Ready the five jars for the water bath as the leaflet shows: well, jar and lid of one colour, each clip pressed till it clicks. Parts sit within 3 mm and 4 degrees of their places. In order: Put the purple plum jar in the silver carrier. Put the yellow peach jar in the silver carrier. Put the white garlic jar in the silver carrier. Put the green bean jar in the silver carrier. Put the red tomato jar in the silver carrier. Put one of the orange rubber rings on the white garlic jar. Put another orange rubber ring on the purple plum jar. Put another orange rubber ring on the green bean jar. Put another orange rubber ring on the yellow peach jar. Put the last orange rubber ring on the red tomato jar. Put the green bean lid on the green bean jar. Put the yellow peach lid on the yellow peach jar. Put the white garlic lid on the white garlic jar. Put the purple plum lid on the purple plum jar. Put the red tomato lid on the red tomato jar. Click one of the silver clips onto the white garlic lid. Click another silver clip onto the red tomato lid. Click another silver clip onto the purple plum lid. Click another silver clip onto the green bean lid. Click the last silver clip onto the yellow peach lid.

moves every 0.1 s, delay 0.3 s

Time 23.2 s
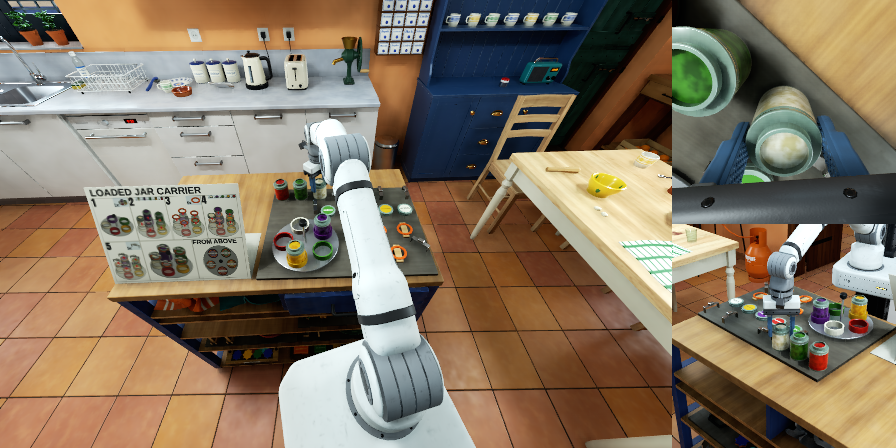C547 R481656449500600500567500575055e502569363

R494479480
R494489482
R496497489
hold
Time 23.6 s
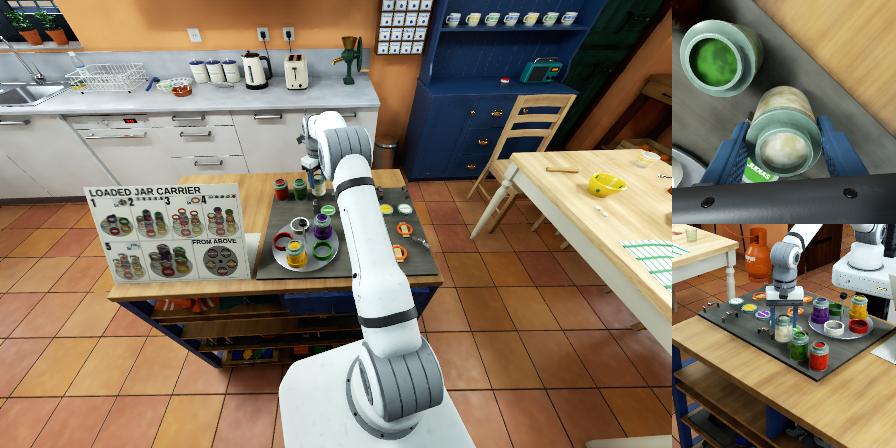C547 R480648445500600500567500575055e502562359

hold
hold
R497499491
R494498480
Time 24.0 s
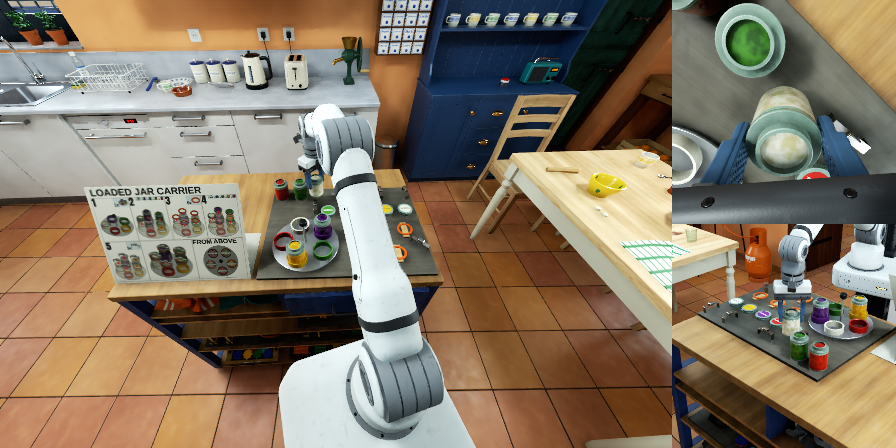C547 R478645441500600500566500575055e501557356

R491497470
R489496466
R488497463
R488497462
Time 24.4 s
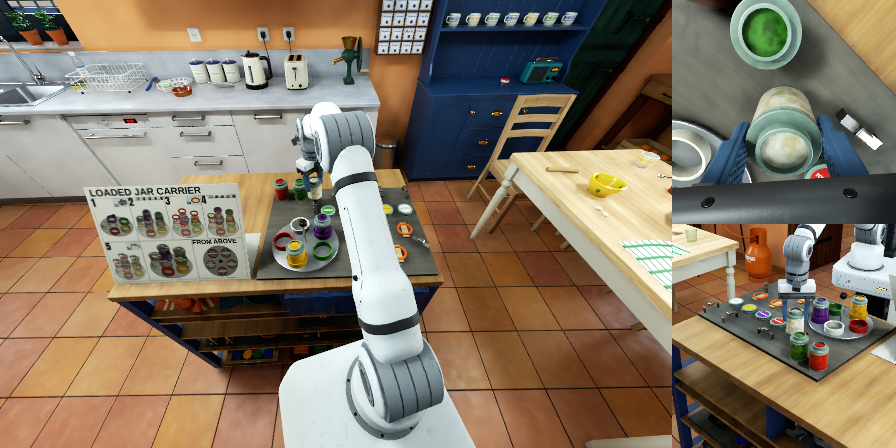C547 R476645435500600500567500575055e501554353

R488497462
R489497463
R489498463
R489497464
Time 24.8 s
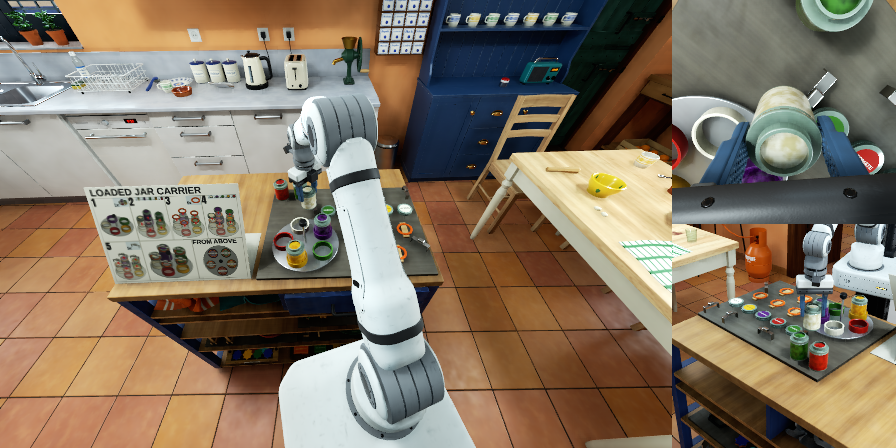C547 R471644420500600500567500575055e499544344

R490497471
R493498479
R497499489
hold
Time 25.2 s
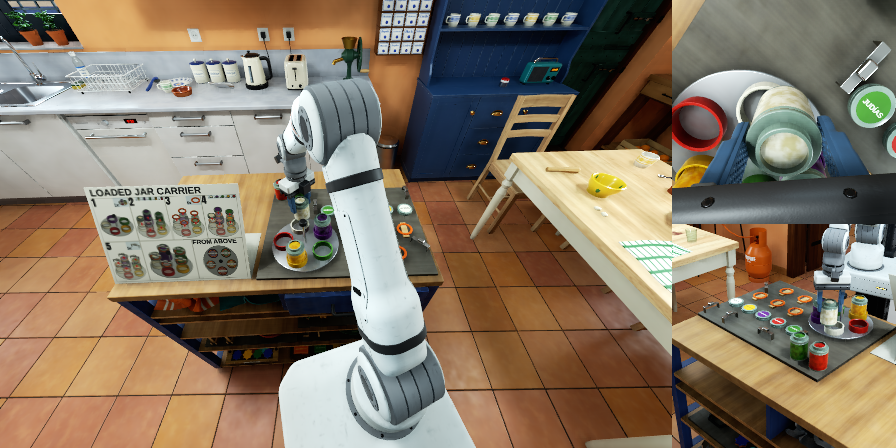C547 R467644405500600501567500575055e498536334

hold
hold
R499505499
R499510499
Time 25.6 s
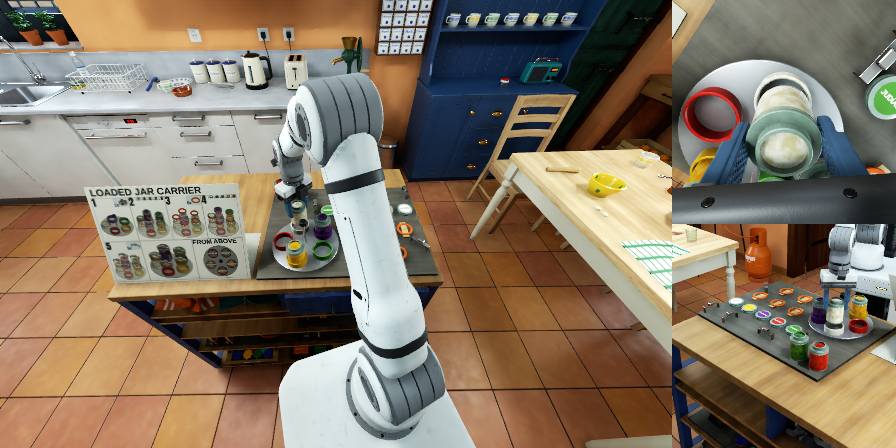C547 R465643401500600500567500575055e498534331

R499512499
R500511500
R500511500
R501511499
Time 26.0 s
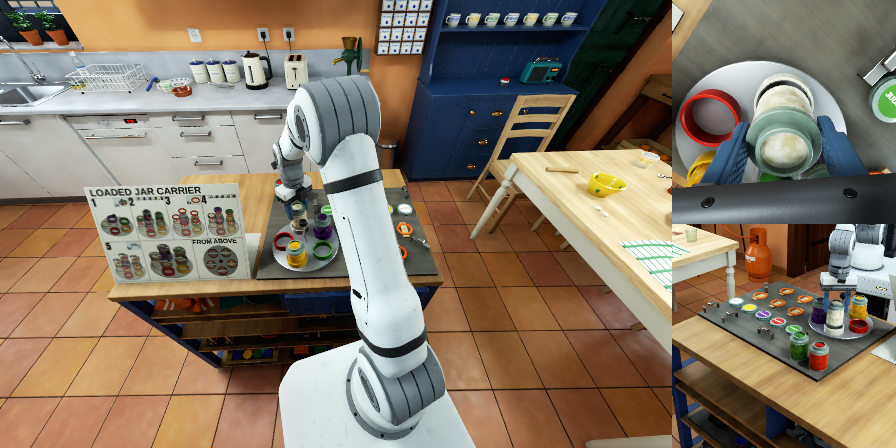C547 R465647401500600500567500575055e497535332

R500510500
R500508500
hold
hold
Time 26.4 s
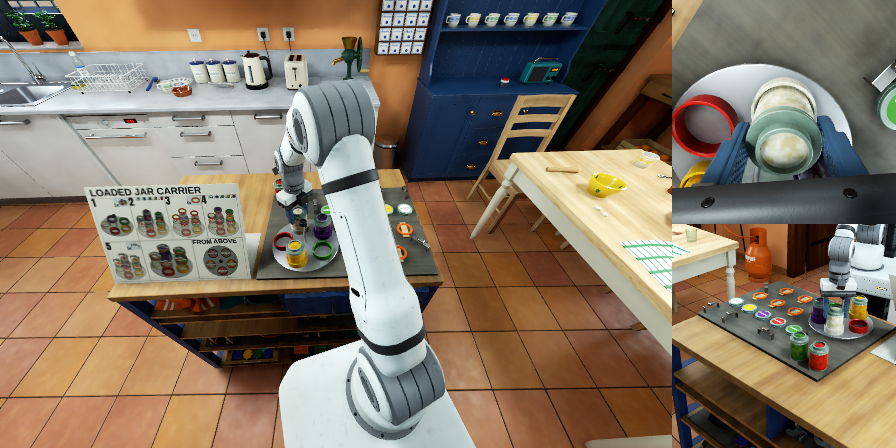C547 R465652401500600500567500575055e496537334

hold
R500501499500500500514
R500501499500500500513
hold
R500501500
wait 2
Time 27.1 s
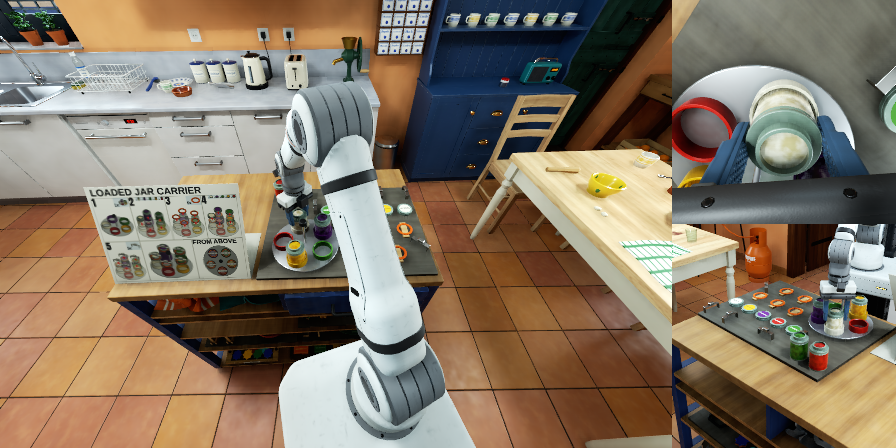C547 R465653401500600500567500575055e496538335

hold
hold
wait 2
R500495500
R500486500
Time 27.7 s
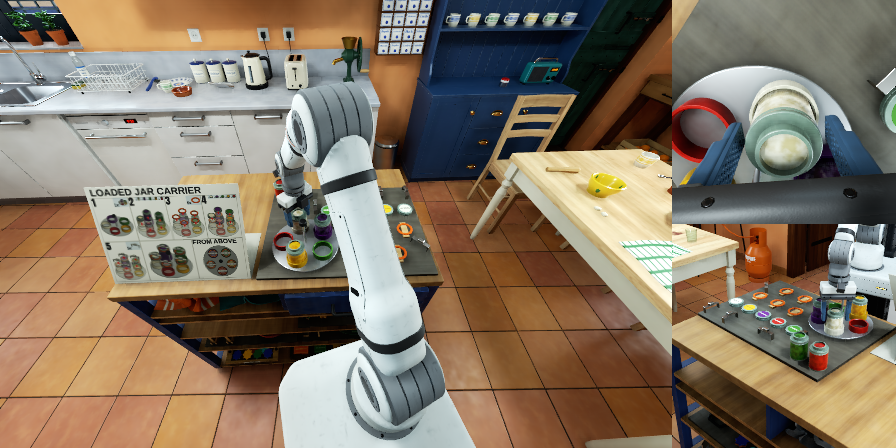C547 R465654401500600500567500575068e496538335

R500475502500500500508
R500464505
R499465517
R498474534500498500500
R496488547500497500500
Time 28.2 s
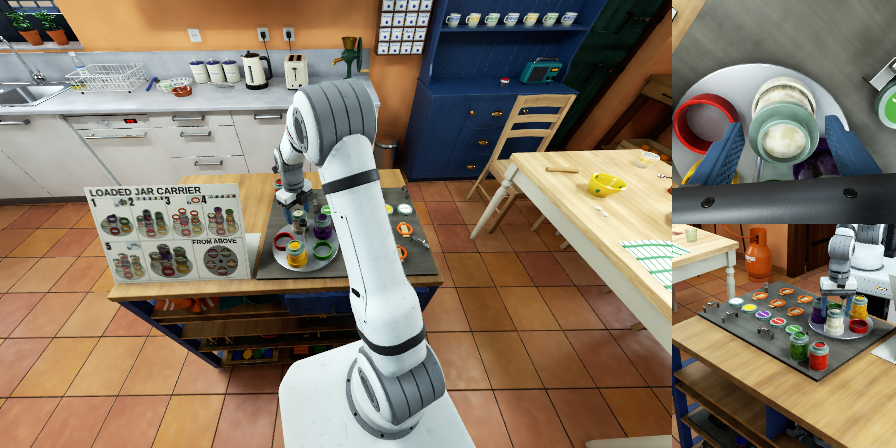C547 R465648401500600500567500575068e497536333

R495499553500497500500
R495505553500497500500
R496509553500497500500
R496510551500497500500
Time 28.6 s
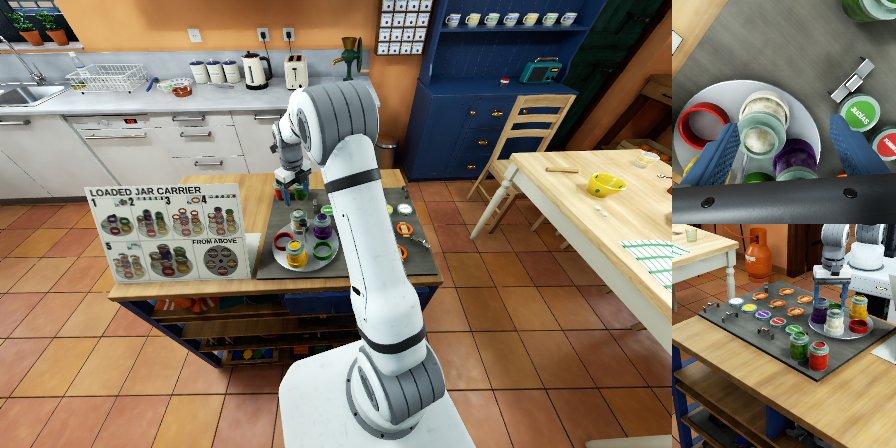C547 R464637413500600500565500576076e497539337

R496510547501498500500
R497508537501498500500
R498506526501497500500
R499503516
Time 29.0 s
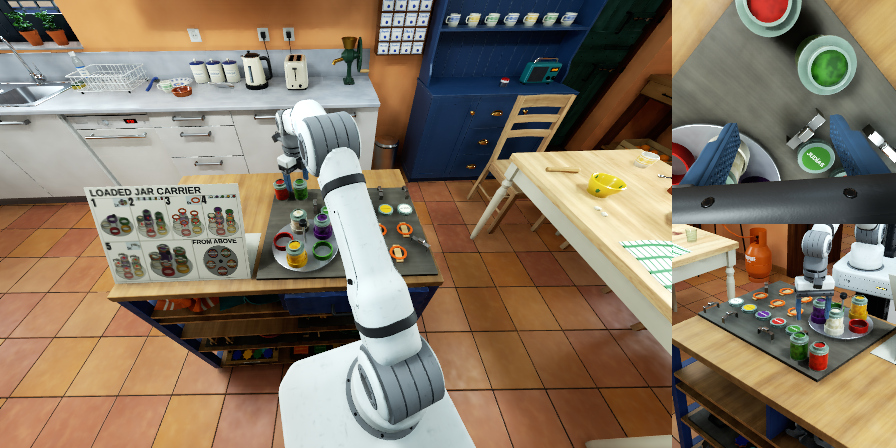C547 R462640436500600499561501579076e494556353

hold
hold
hold
hold
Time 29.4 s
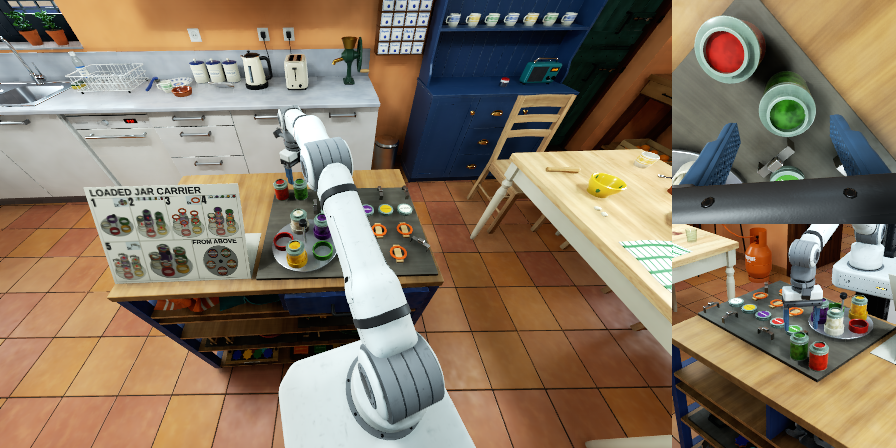C547 R461642448500600500559500581076e492571361

R500507501500499500500
R499514501
R500518501
R500518500
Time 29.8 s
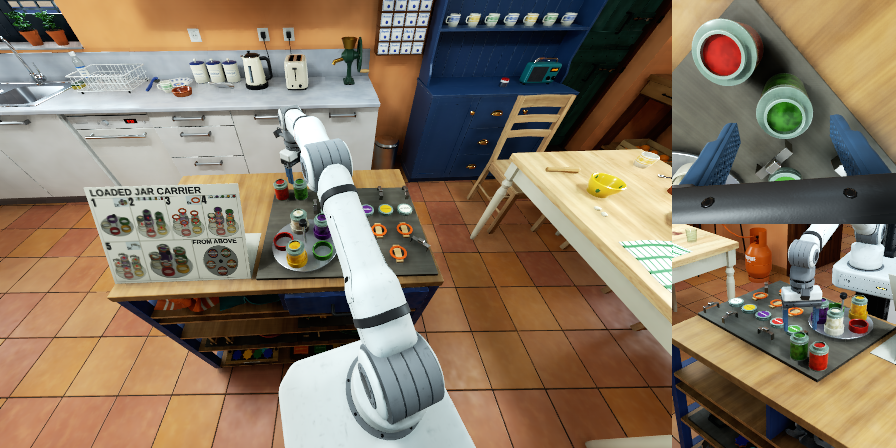C547 R461642448500600500559500581076e492572362

R500518499
R500517499
R500514500
R500511500
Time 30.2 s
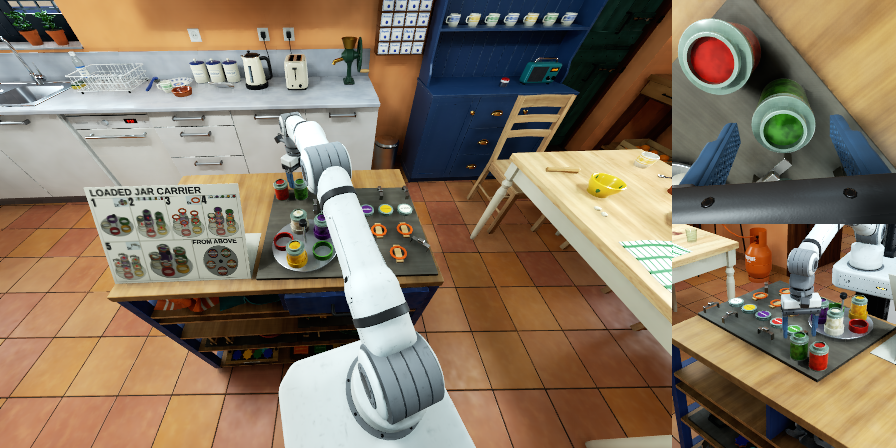C547 R461649449500600500558500581076e492574363

hold
R500502500
hold
R500500500500500500471
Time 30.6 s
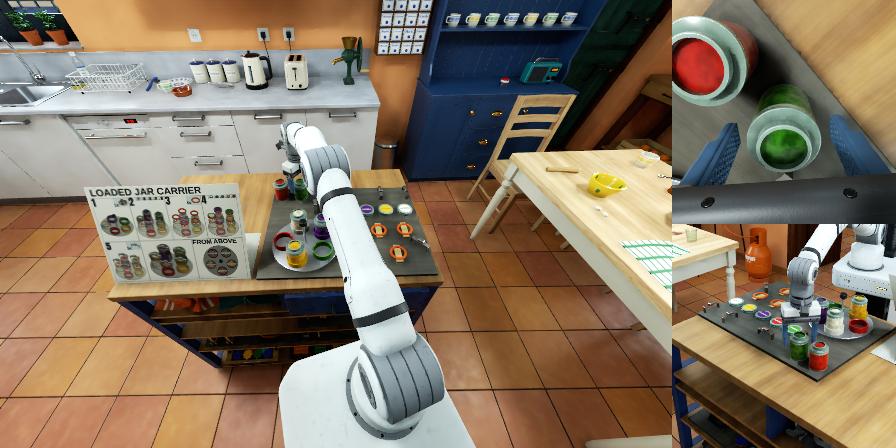C547 R461655448500600500558500581076e492576363

hold
R500500499
hold
hold
hold
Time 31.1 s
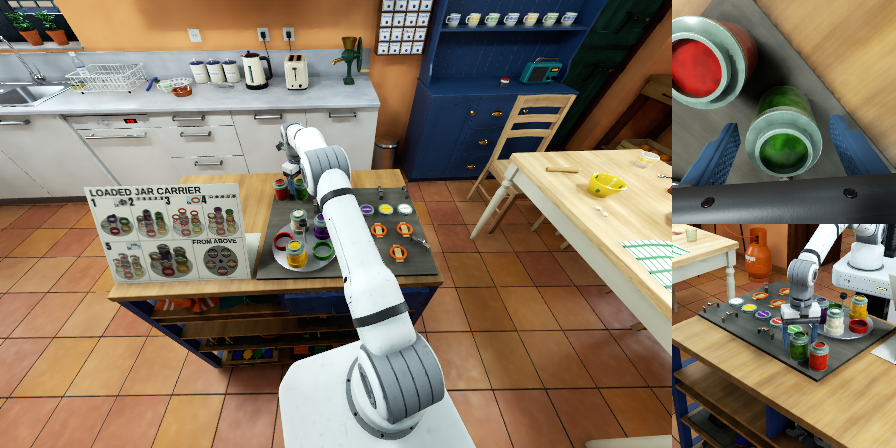C547 R461656449500600500558500581073e492576364

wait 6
R500496500
R500488500
R501476497
R503466491
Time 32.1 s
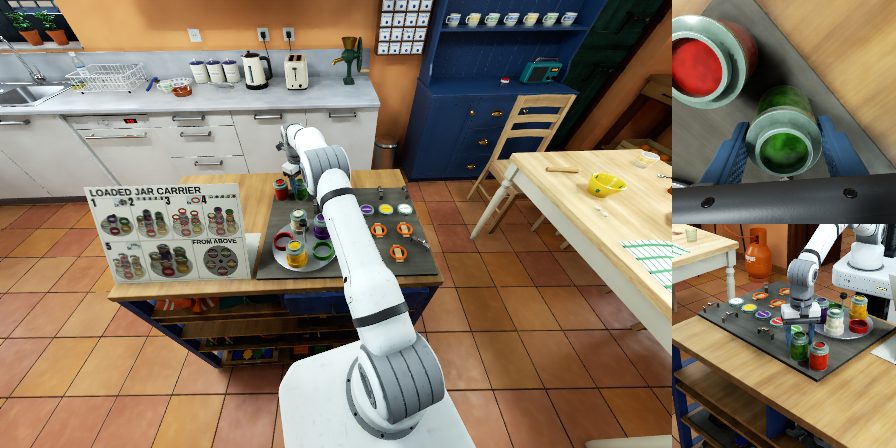C547 R461656448500600500558500581056e492576363

R505466487
R505476485
R504488488
hold
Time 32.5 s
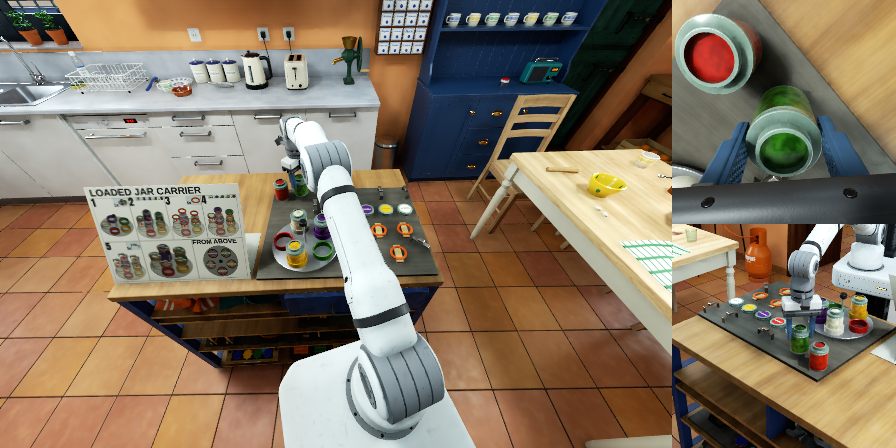C547 R462648447500600500558500581056e492571361

hold
hold
R502491495
R505482488
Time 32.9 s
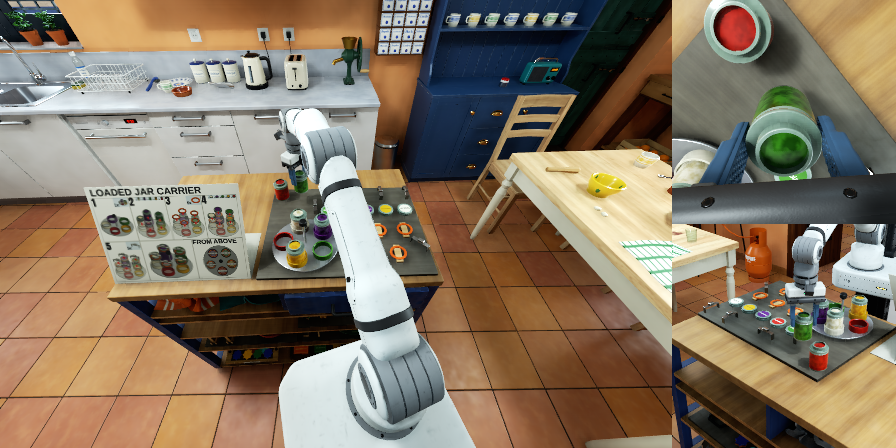C547 R463642442500600500558500581056e494563357

R509476476
R512477465
R514478457
R516479452
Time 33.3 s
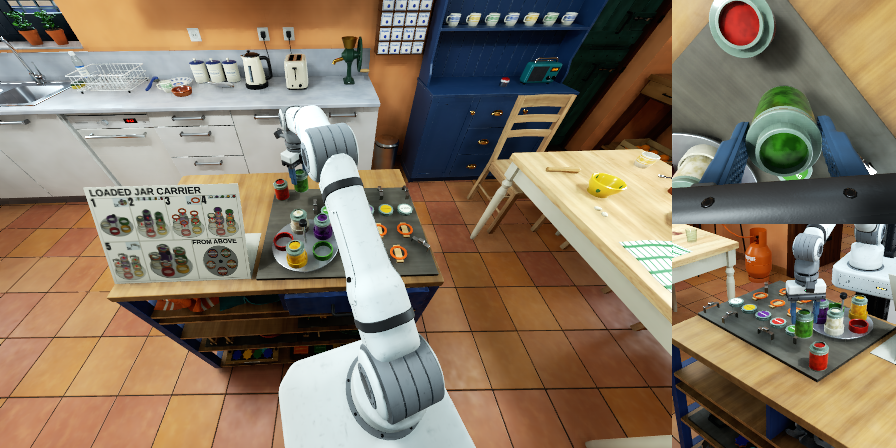C547 R464639440500600500558500581056e495560355

R517481451
R517483450
R516484450
R517484450
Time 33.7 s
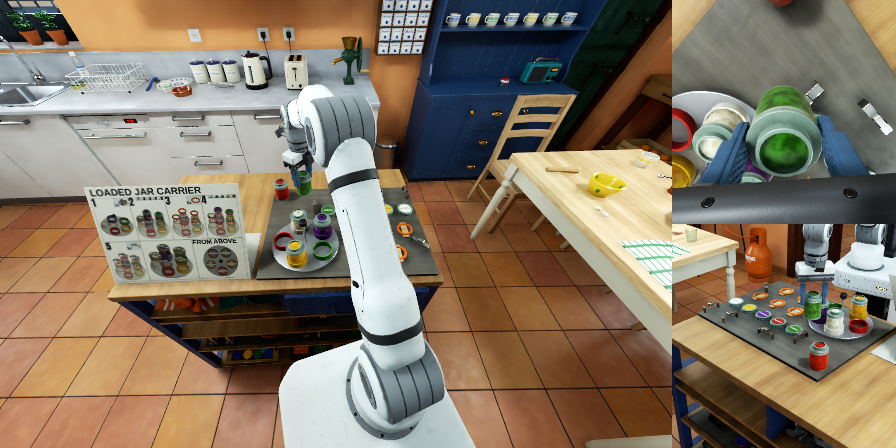C547 R470630424500600500558500581056e500542341

R517485450
R517487450
R517494450
R516503451
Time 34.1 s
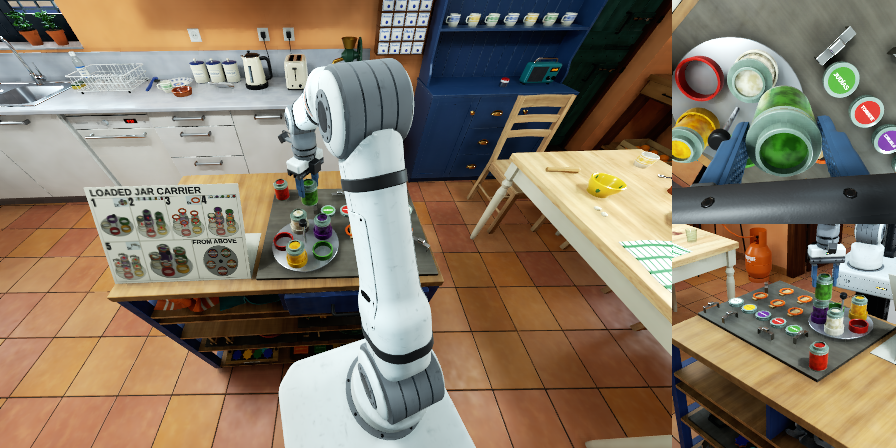C547 R477624403500600500558500581056e506527323

R514519458
R511533468
R506541483
R502540493
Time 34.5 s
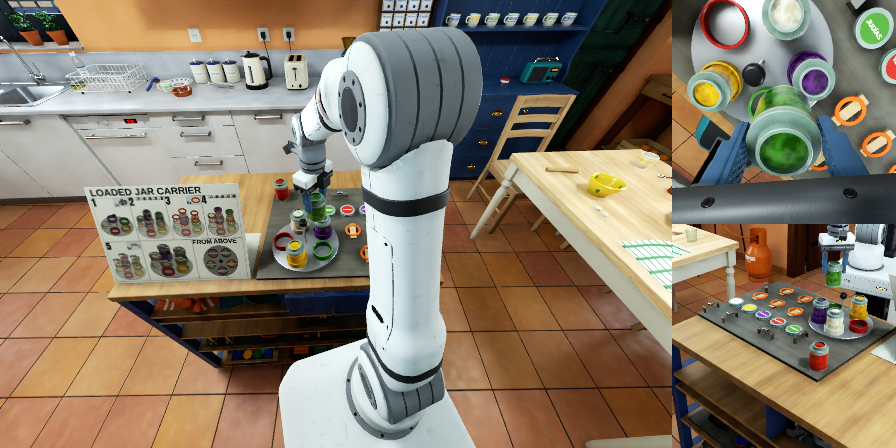C547 R484622382500600501558500581056e512519306

R500532499
R500522500
R501510499
hold
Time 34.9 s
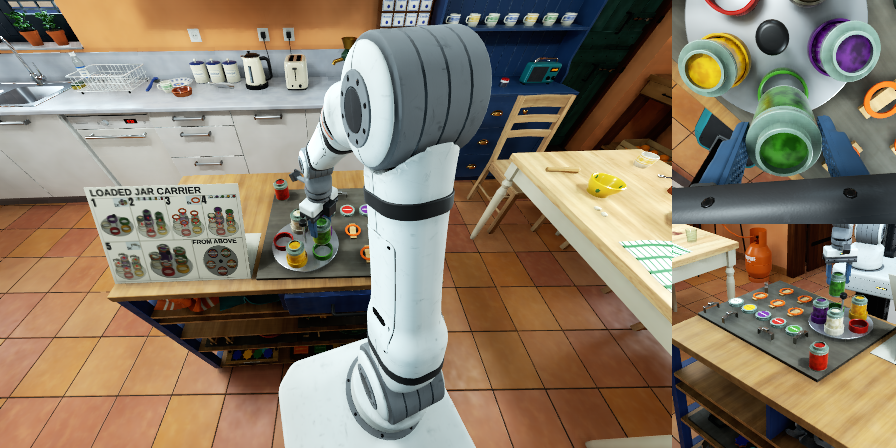C547 R487638373500600500558500581056e512519307

R500498500
hold
hold
hold
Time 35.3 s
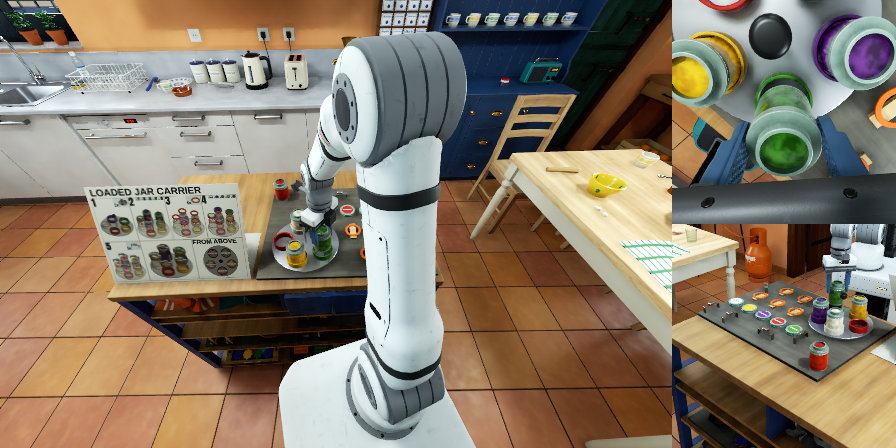C547 R487644373500600500558500581056e510521310

R500504500
R500510500
R500513500
R500512499
R500511499
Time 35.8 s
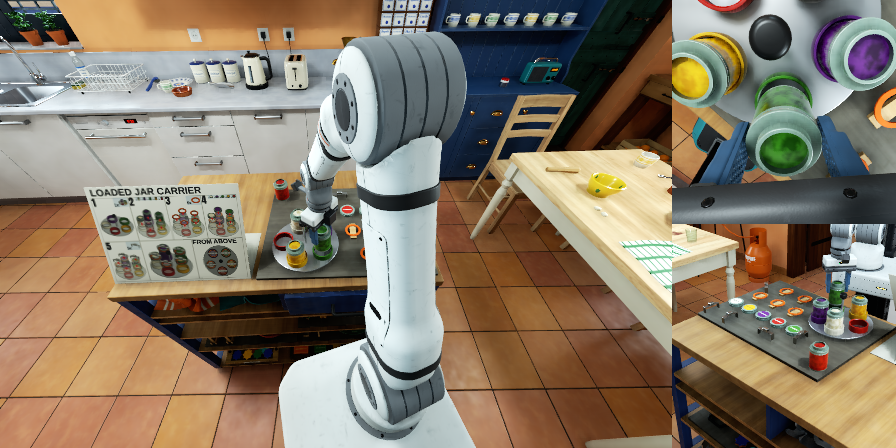C547 R487644373500600500558500581056e510521311

R500511500
R500510500
R500508500
R500504499
